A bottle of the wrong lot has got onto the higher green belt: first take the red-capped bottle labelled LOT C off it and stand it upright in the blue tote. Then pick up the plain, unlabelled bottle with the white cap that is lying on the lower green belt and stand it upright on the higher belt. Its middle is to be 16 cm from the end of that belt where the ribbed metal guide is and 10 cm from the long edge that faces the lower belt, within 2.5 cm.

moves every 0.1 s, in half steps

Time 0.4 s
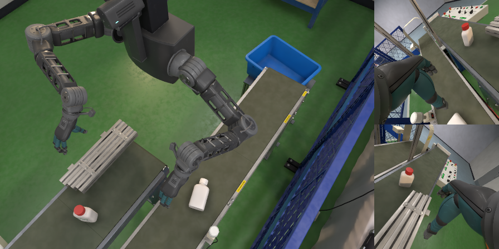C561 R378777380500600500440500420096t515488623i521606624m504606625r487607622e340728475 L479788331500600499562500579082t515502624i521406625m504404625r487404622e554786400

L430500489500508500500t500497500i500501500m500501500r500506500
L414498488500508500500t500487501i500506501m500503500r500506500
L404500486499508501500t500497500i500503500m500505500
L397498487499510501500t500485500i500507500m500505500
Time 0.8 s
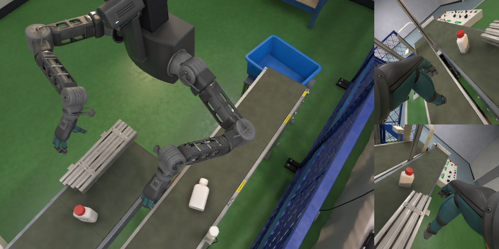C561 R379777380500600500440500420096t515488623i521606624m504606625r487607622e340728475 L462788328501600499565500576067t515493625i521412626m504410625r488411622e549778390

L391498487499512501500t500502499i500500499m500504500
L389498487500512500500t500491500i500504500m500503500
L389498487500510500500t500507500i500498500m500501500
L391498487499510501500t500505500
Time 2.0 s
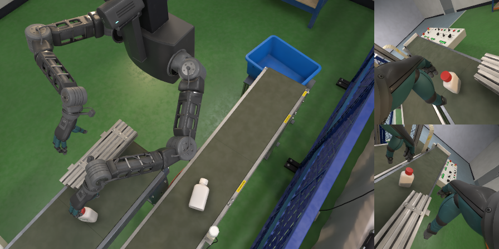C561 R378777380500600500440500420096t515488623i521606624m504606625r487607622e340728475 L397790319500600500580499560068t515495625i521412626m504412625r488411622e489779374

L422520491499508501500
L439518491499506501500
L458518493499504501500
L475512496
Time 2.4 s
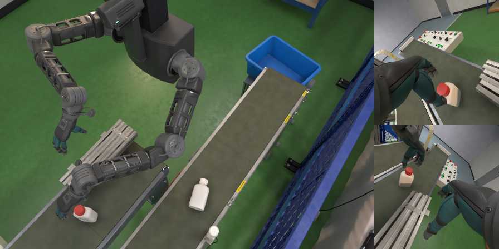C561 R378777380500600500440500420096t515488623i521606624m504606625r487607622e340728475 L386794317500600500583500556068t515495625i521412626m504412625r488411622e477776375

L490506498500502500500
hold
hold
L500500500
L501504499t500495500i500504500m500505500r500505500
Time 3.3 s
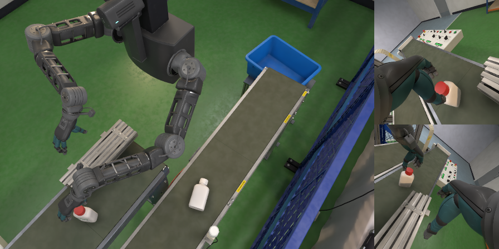C561 R378777380500600500440500420096t515488623i521606624m504606625r487607622e340729475 L387800315500600500583500556059t515490625i521416626m504416625r488416622e477778376

L504546496t500497500i500501500m500501500
L501536499t500502500m499500500
L500518500m500499500
Lm500499500
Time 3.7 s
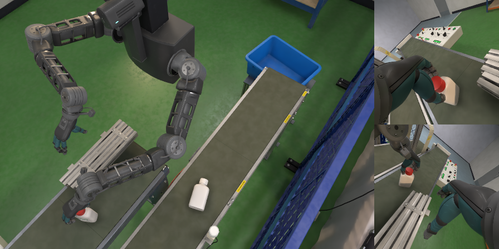C561 R378777380500600500440500420096t515488623i521606624m504606625r487607622e340729475 L387807315500600500583500556056t515488624i521417626m504417625r488416622e478782377

hold
hold
L500500500t500488500i500511500m500512500r500512500
hold
Lt500488500i500512500m500512500r500512500
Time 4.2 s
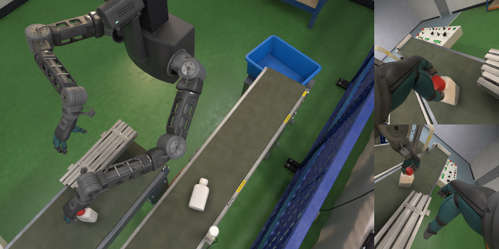C561 R378777380500600500440500420096t515488623i521606624m504606625r487607622e340729475 L387807315500600500583500556038t515480625i521426626m504427625r488426622e478782377

Lt500490500i500509500m500511500r500511500
Lt500491500i500504500m500505500r500505500
Lt500500499i500503499m500500499r500506500
Lt501486496i500510497m500502498
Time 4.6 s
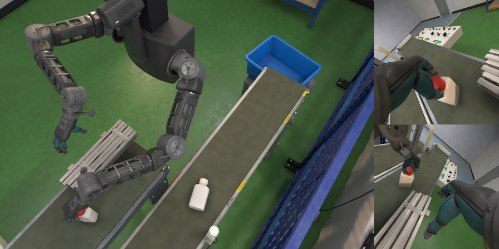C561 R378777380500600500440500420096t515488623i521606624m504606625r487607622e340728475 L387807315500600500583500556034t515479625i521429626m504430625r488434622e478782377

Lt503472491i499518495m500508497
Lt504462486i499522493m501510497
Lt504464486i499523493m501510497
L500490500t504464486i499525492m501512496r500502500
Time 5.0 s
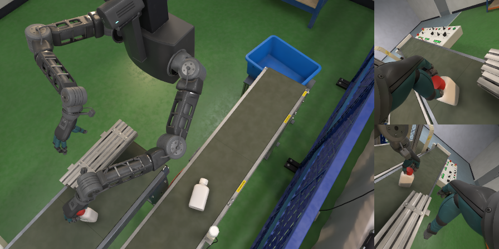C561 R378777380500600500440500420096t515488623i521606624m504606625r487607622e340729475 L387807315500600500583500556030t515475624i522429626m504431625r488436622e478782377

L500474500m500513496
L500452500
L501434499
L500420500
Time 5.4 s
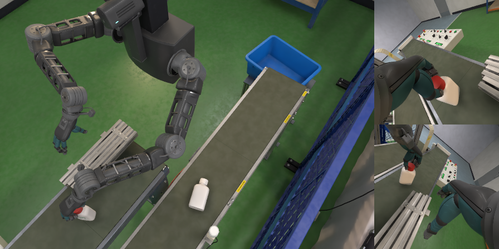C561 R378777380500600500440500420096t515488623i521606624m504606625r487607622e340728475 L387797315500600500583500556030t515475624i522430626m503431625r488438622e477778376

L500412500t504466487i498524493
L500416500t504467488m501512496
L501424499t503468488i498523493
L500442500t502473491i499520494m501510497
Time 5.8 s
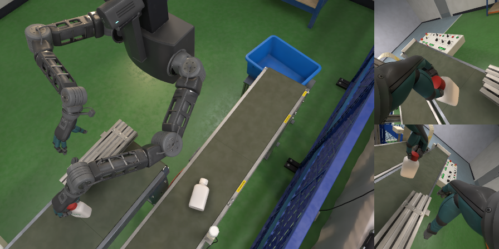C561 R378777380500600500440500420096t515488623i521606624m504606625r487607622e340729475 L387781315500600500583500556030t515475624i521429626m503431625r488438622e474770374

L500456500
L500474500
L500486500
L500496500
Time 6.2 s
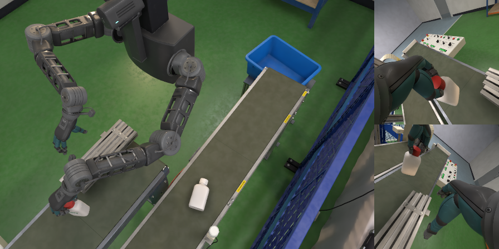C561 R378777380500600500440500420096t515488623i521606624m504606625r487607622e340729475 L387776315500600500583500556030t515476624i521429626m503431626r488438622e473766374

hold
hold
B500500502
B500499507
B500497515
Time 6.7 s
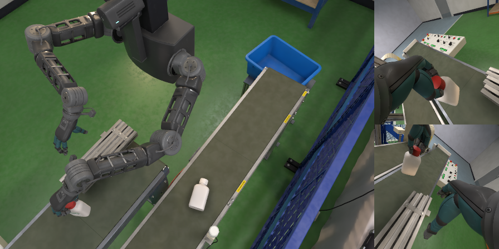C561 R380777379500600500441500419096t515488623i521606624m504606625r487607622e340729474 L389776314500600500582500557030t515476624i522429626m503431626r488438622e474766374

B500495525
B500493534
B500492542
B500491549
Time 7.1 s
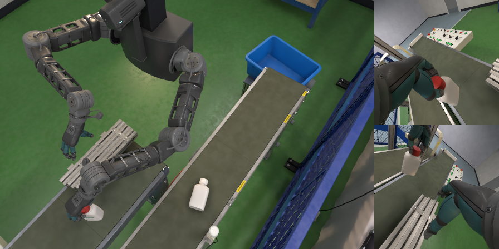C561 R389777374500600500449500414096t515488623i521606624m504606625r487607622e340729466 L405776310500600500576500565030t515476624i522429626m503431626r488438622e482766378

B499489556
B498487563
B497486569
B497485574
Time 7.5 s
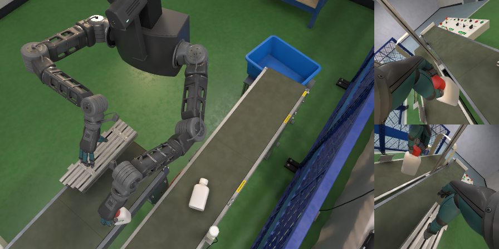C561 R408777367500600500465500406096t515488623i521606624m504606625r487607622e343728449 L435776308500600500563500577030t515476624i522429626m503431626r488438622e498767387

L500500500499498499500 B496484579
B495483583
L501500501500500500500 B493482586
L501500501 B492482588
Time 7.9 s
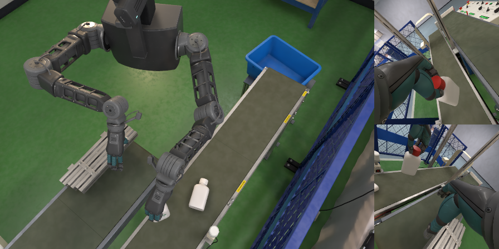C561 R435777365500600500488500401096t515488623i521606624m504606625r487607622e352728430 L475776314500600500543500590030t515476624i522429626m503431626r488438622e517767405

L500500500 B491482589
B490483589
B488484589
B488485588
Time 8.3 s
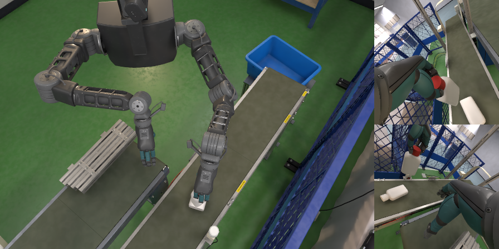C561 R463777372500600500513500401096t515488623i521606624m504606625r487607622e366728414 L515776332500600500519500598030t515476624i522429626m503431626r488438622e533767431

B487486585
B487488582
Lt501473491m502511496 B487489578
B488490573
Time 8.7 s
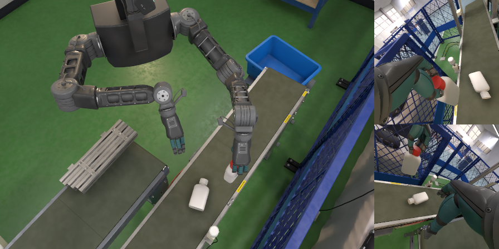C561 R488777386500600500536500407096t515488623i521606624m504606625r487607622e384728405 L547776359500600500496500600030t515476624i522430626m504431626r488438622e542767460

B489492567
B490494561
Lt503469489i498522493 B491495555
B492496548
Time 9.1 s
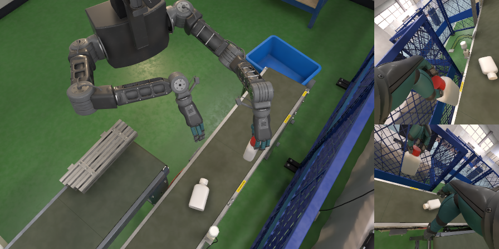C561 R504777400500600500551500414096t515488623i521606624m504606625r487607622e400728401 L568776383500600500480500598030t515476624i521430626m505431626r488438622e546767483

B493497540
B495498531
Lt503471491i499521494 B496499523
B498499514
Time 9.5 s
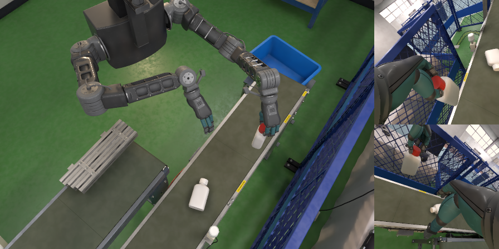C561 R512777408500600500558500418096t515488623i521606624m504606625r487607622e409728400 L577776397500600500472500596031t515476624i521430626m505431626r488438622e546767496

hold
hold
hold
hold
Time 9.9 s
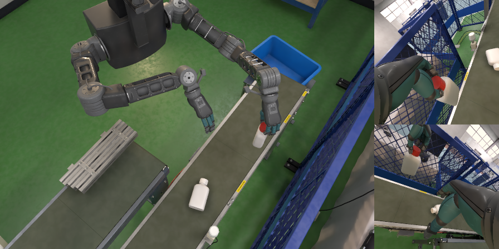C561 R512777408500600500558500419096t515488623i521606624m504606625r487607622e410728400 L577776397500600500471500596031t515476624i521430626m505431625r488438622e546767497

hold
hold
hold
hold
L508502520500496500500
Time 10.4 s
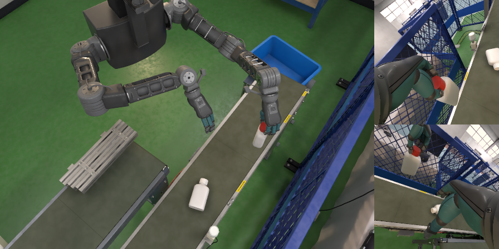C561 R512777408500600500558500419096t515488623i521606624m504606625r487607622e410729400 L577776397500600500471500596031t515476624i521430626m505431625r488438622e546767497

L514506541500492500500
L526510566500488500500
L532512580500484500500
L537514594501482501500
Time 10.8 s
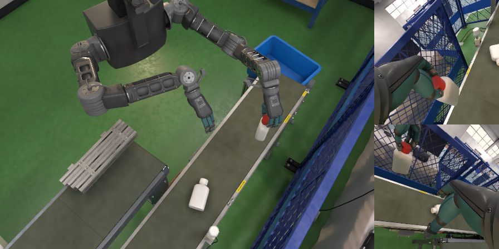C561 R512777408500600500558500419096t515488623i521606624m504606625r487607622e410729400 L581778409501600499464501593031t515476624i521430626m505431625r488438622e551772507

L539514603501480501500
L541514607501480501500
L542514606500478500500t504471490i499520494m500510496
L542516606500478500500
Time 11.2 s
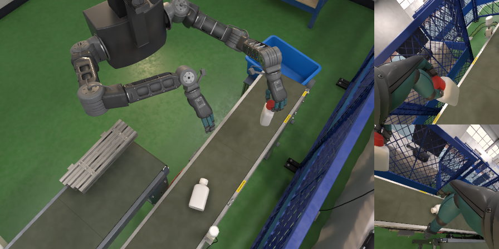C561 R512777408500600500558500419096t515488623i521606624m504606625r487607622e410729400 L589780430501600500451501587031t515476624i521430626m504431625r488438622e556779525

L541516607501480501500t504469489i499521493m500511496
L541514607501480501500t504466487i499523492m501512495
L544514607501478501500
L542514606500478503500
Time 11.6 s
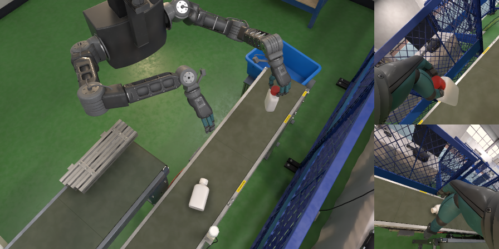C561 R512777408500600500558500419096t515488623i521606624m504606625r487607622e410729400 L597783452500600500438500579030t516476624i522430626m504432625r488438622e558781544

L541514607501480501500t503465487e498488603
L542516609500480500500t503467488m500511496
L544516610500478500500t502470490i498521494m500510497
L542516609501478501500t502471491i498520494
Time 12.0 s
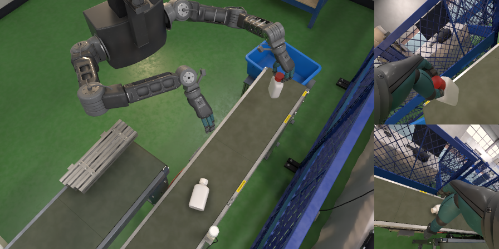C561 R512777408500600500558500419096t515488623i521606624m504606625r487607622e410729400 L605786474500600499428501569030t516476624i522430626m504432625r488438622e556778565

L539516609501478501500e476478588
L539514609501478501500t502473491i499519494e471494574
L542514609501480501500m501509496e466518557
L542514609500480500500
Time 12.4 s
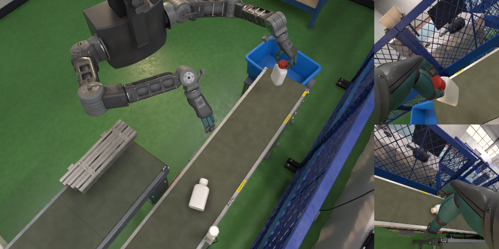C561 R512777408500600500558500419096t515488623i521606624m504606625r487607622e410729400 L613788495500600500419500558030t516476624i521430626m504432625r488438622e550777580

L542516609500478500500t502467488i499523493m501511496
L539516609503478500500t502465486i499523492
L541514607503478500500t503464486i499524492
L541512607503478500500t503465487i499523492
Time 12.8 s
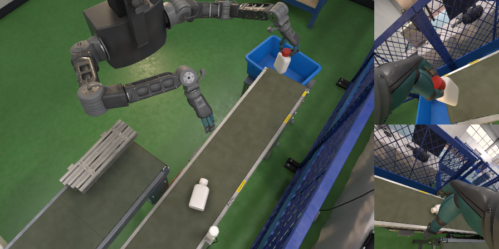C561 R512777408500600500558500419096t515488623i521606624m504606625r487607622e410728400 L621791517500600500411500545030t516476624i521430626m504432625r488438622e543786585

L541514607500478500500
L539514609500478500500t502470489i500521493m501510496
L541516607501478501500t501471490i500520494
L539518606503480500500
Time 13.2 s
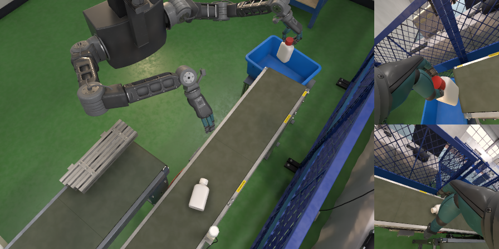C561 R512777408500600500558500419096t515488623i521606624m504606625r487607622e410728400 L629794539500600499405500531030t515476624i522430626m504432625r488438622e539790588

L539524603503480500500t502470490i498521494
L538536602501480499500
L535548596500480500500
L533566587500482500500
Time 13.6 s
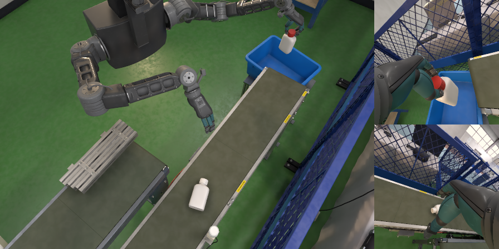C561 R512777408500600500558500419096t515488623i521606624m504606625r487607622e410728400 L637800560500600500402500518030t515476624i520430626m504431625r488438622e536793589

L529578574501486499500
L524592560501488499500e480520505
L517600547501490499500
L510608531
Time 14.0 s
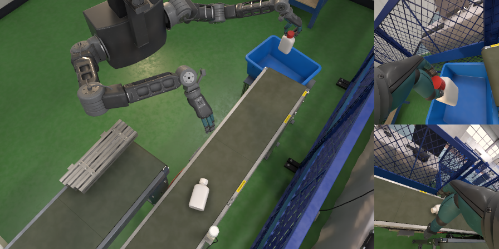C561 R512777408500600500558500419096t515488623i521606624m504606625r487607622e410729400 L642818573500600500400500509030t515476624i520430626m504431625r488438622e533796590

L507612519500496500500
L504614507
L501614501
L500614497
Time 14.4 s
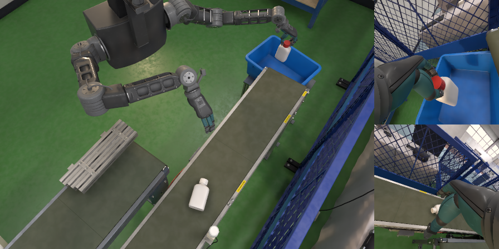C561 R512777408500600500558500419096t515488623i521606624m504606625r487607622e410729400 L643841576499600500400499507030t515476624i520430626m504431625r488438622e530802587

L499616496
L500612497
L500608497
L501596499
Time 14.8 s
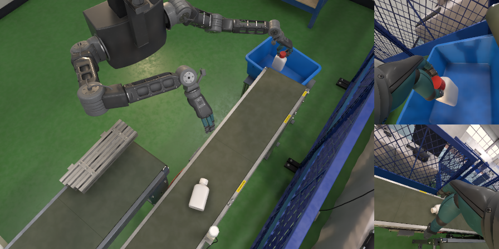C561 R512777408500600500558500419096t515488623i521606624m504606625r487607622e410729400 L643864576499600500400499507030t515476624i520430626m504431625r488438622e529806581

L500582497
L499560499
L500542500
L501522501
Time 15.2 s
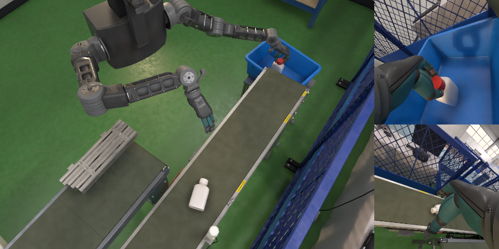C561 R512777408500600500558500419096t515488623i521606624m504606625r487607622e410729400 L643878576499600500400499506030t515476624i520430626m504431625r488438622e532807576

hold
hold
hold
hold
L500502500
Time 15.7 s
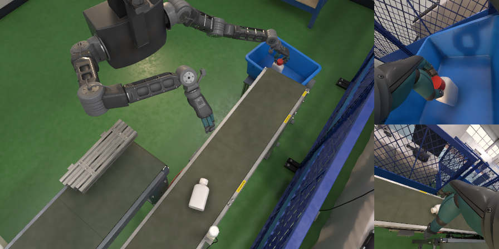C561 R512777408500600500558500419096t515488623i521606624m504606625r487607622e410729400 L643878576500600500400500506030t515476624i520430626m504431625r488438622e532807576

L500506500
L500510500499502499500
L499510499
L499512499500500500500
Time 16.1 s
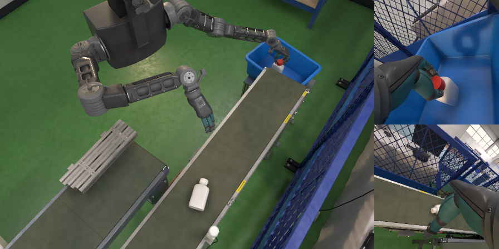C561 R512777409500600500558500419096t515488623i521606624m504606625r487607622e410729400 L643879576501600500400501507030t515476624i520430626m504432625r488438622e532807575

L499500499
hold
L497500500
hold
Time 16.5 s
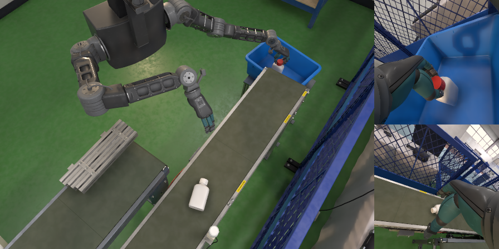C561 R512777408500600500558500419096t515488623i521606624m504606625r487607622e410729400 L643879576500600500400500507030t515476624i520430626m504432625r488438622e532807575

hold
L499500499
R499504490499498501500 Lt501485497i500510498m500505499
R499512473494494505500 Lt499500500i500501500m500501500
R499522452490490507500 Lt500502500i500498500m500498500r500498500
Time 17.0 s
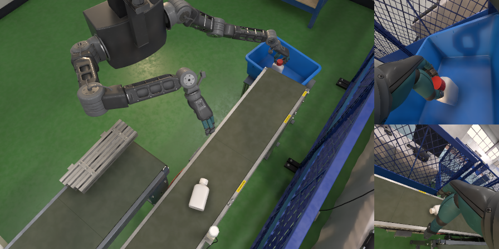C561 R512778405498600498560499420096t515488623i521606624m504606625r487607622e410729400 L643879576500600500400500507033t514479625i521430626m504431625r488438622e532808575

R499530435487486510500 Lt500503500i499496500m500496500r500495500
R498536422483484511500 Lt501509499i500490499m500489500r500486500
R498540411480482514500 Lt501515499i500486499m500484500r500480500
R498542405478480515500 Lt500510499i501490499m500489500r500484500
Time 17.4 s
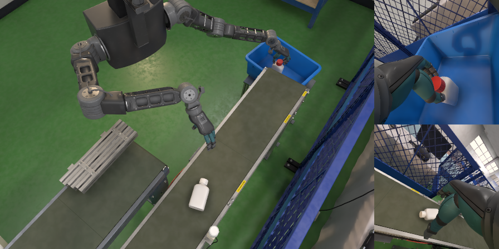C561 R512785388491598485569496428096t515488623i521606624m504606625r487607622e408732399 L643879576500600500400500507056t515489624i521418625m504418625r488421622e532808575

R499546402477478516500 Lt500504500i500496500m500495500
R499548402477478516500 L500490500
R498554405477478516500 L500474500i500501500m500501500
R498560414476478515500 L499452501
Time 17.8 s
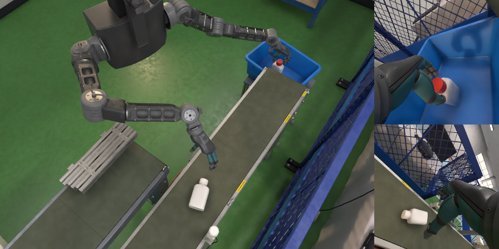C561 R511796368483593468580494441096t515488623i521606624m504606625r487607622e409736398 L643876576500600500400500507059t515490624i521417625m504416625r488416622e531808576

R498570425476476515500 L500434503t500499500
R499580435476476515500 L497420503
R500588445475476518500 L494408500
R500594456475476518500 L484402498
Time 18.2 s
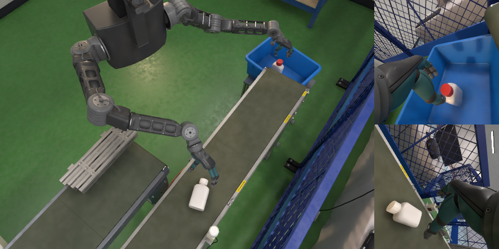C561 R511811354480584449590495456096t515488623i521606624m504606625r487607622e412743398 L642859576500600500400500507058t515490624i521417625m504417625r488416622e528807582

R498598469477476516500 L475400496
R498596480480480514500 L462408492
R497584491481482512500 L454416489
R500568497484486509500 L451430489
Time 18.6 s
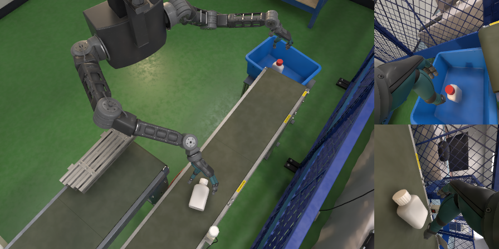C561 R511829350480574435595499469096t515488623i521606624m504606625r487607622e416753399 L634841573501600500400501507058t515490624i521417625m504417625r488416622e522807589

R500550500489490505500 L452442490
R500532500494494503500 L459456492
L468470492
L480482494
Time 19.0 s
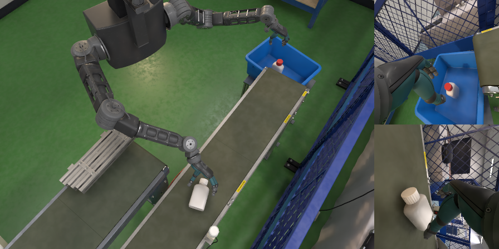C561 R511835350481571432596500473096t515488623i521606624m504606625r487607622e417757400 L626832572500600500400500507058t515490624i521417625m504417625r488416622e517808592

R500500500
hold
hold
hold
R497518491t500504501i500496501m500496500r500496500
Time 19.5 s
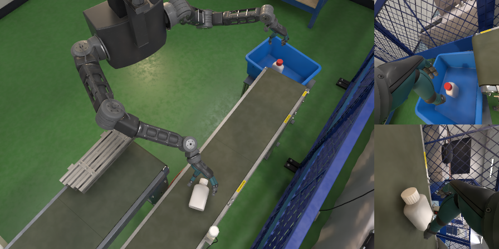C561 R511835350481571432596500473096t515488623i521606624m504606625r487607622e417757400 L626832571500600500400500507058t515490624i521417625m504417625r488416622e516808592

R496538484t500509503i500495502m500497501
R496554482t500503501i500497501m500496500
R498556483r500499500 L500498500
R497552489499500501500
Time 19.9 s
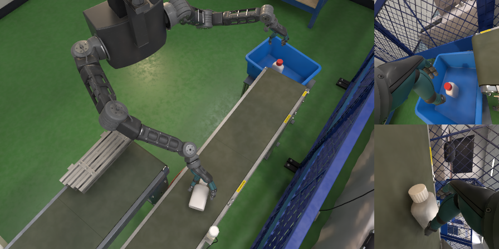C561 R510844347481571432596500473094t515493625i521602626m504602625r488603622e420763402 L626832571500600500400500507058t515490624i521417625m504417625r488416622e516808592

R497540494 L500500500500498500500
R500522500
hold
hold
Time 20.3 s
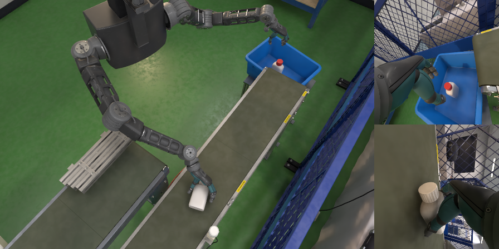C561 R510849346480570432596500472095t515492624i521602626m504602625r488603622e421767404 L626832571500600500400500507058t515490624i521417625m504417625r488416622e516808592

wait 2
Rt500512500i500489500m500488500r500488500
hold
Rt500511500i500490499m500488500r500489500
Rt500509499i500492499m500495500
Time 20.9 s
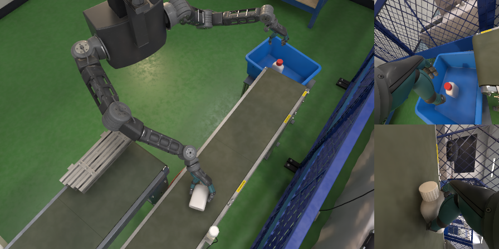C561 R510849346480570432596500472073t515503625i521591626m504590625r488591622e421767404 L626832571500600500400500507058t515490624i521417625m504417625r488416622e516808592

Rt500500499i500496500m500499500r500495500
Rt500508500m500498499r500494500
Rt501523499i500489500m500493499
Rt502538495i499481499m500489499
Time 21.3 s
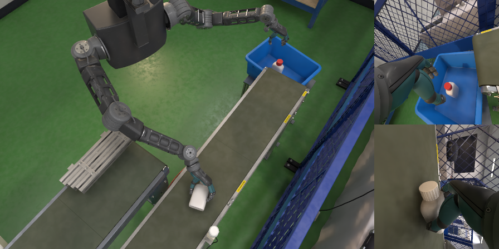C561 R510849346480570432596500472070t515504624i521589625m504589625r488586622e421767404 L626832571500600500400500507058t515490624i521417625m504417625r488416622e516808592

R500488500501502499500t502541493i499478498m500488499r500494500
R500468500t502541493i499476498m500486499
R501444499506504495500t502539493
R502424496512508489500t501536494i500478498m500487498
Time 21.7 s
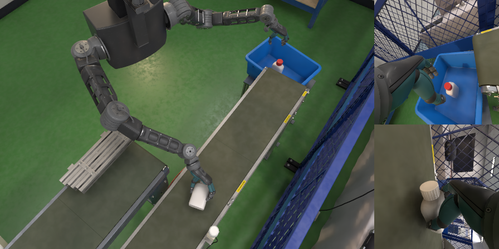C561 R510844346480572433596499471068t516506624i521588625m504588625r487585622e419763402 L626832571500600500400500507058t515490624i521417625m504417625r488416622e516808592

R500412494518512481500t501535495i500480499m501488499
R499406496522516477500t500533496i500481499m501489499
R494408497523518475500t500531496i500482499
R493412498525518474500t500530496i500483499m500490498r501496499
